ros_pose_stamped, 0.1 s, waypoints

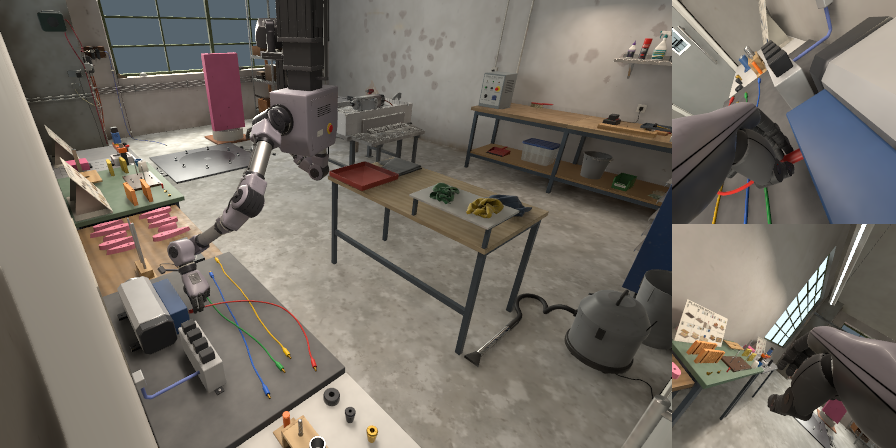R 538 -277 385, 66 -1 -75, 75 1 66, 37, tips 15 21 125, 23 73 125, 5 73 125, -11 40 66, -27 38 59. L 89 694 57, 2 5 -100, 93 -37 0, 7, tips 12 -34 124, 21 -57 126, 5 -56 125, -12 -43 56, -28 -41 51. Base. Camera -829 1405 989, 38 -79 -48, -90 -44 1
right_pose: {position: {x: 0.5376, y: -0.2766, z: 0.3850}, orientation: {x: 0.659, y: 0.665, z: 0.243, w: 0.252}}
right_gripper: {position: 0.0369}
right_thumb: {thumb_x: 0.0151, thumb_y: 0.0209, thumb_z: 0.1245}
right_index: {index_x: 0.0228, index_y: 0.0730, index_z: 0.1255}
right_middle: {middle_x: 0.0050, middle_y: 0.0727, middle_z: 0.1250}
right_ring: {ring_x: -0.0113, ring_y: 0.0400, ring_z: 0.0662}
right_little: {little_x: -0.0270, little_y: 0.0376, little_z: 0.0593}
left_pose: {position: {x: 0.0888, y: 0.6941, z: 0.0568}, orientation: {x: -0.826, y: -0.563, z: -0.020, w: 0.015}}
left_gripper: {position: 0.0074}
left_thumb: {thumb_x: 0.0120, thumb_y: -0.0340, thumb_z: 0.1240}
left_index: {index_x: 0.0213, index_y: -0.0568, index_z: 0.1255}
left_middle: {middle_x: 0.0050, middle_y: -0.0560, middle_z: 0.1251}
left_ring: {ring_x: -0.0118, ring_y: -0.0432, ring_z: 0.0558}
left_little: {little_x: -0.0278, little_y: -0.0405, little_z: 0.0507}
base: {forward: 0.0000, left: 0.0000, turn_left: 0.000}

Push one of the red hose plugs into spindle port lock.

right_pose: {position: {x: 0.5383, y: -0.2753, z: 0.3852}, orientation: {x: 0.659, y: 0.665, z: 0.244, w: 0.252}}
right_gripper: {position: 0.0375}
right_thumb: {thumb_x: 0.0146, thumb_y: 0.0204, thumb_z: 0.1246}
right_index: {index_x: 0.0224, index_y: 0.0732, index_z: 0.1255}
right_middle: {middle_x: 0.0050, middle_y: 0.0729, middle_z: 0.1251}
right_ring: {ring_x: -0.0113, ring_y: 0.0400, ring_z: 0.0665}
right_little: {little_x: -0.0270, little_y: 0.0376, little_z: 0.0586}
left_pose: {position: {x: 0.0984, y: 0.7062, z: 0.0616}, orientation: {x: -0.825, y: -0.564, z: -0.021, w: 0.014}}
left_gripper: {position: 0.0000}
left_thumb: {thumb_x: 0.0183, thumb_y: -0.0628, thumb_z: 0.1121}
left_index: {index_x: 0.0203, index_y: -0.0409, index_z: 0.1195}
left_middle: {middle_x: 0.0050, middle_y: -0.0419, middle_z: 0.1182}
left_ring: {ring_x: -0.0117, ring_y: -0.0433, ring_z: 0.0558}
left_little: {little_x: -0.0274, little_y: -0.0397, little_z: 0.0515}
base: {forward: 0.0000, left: 0.0002, turn_left: 0.000}
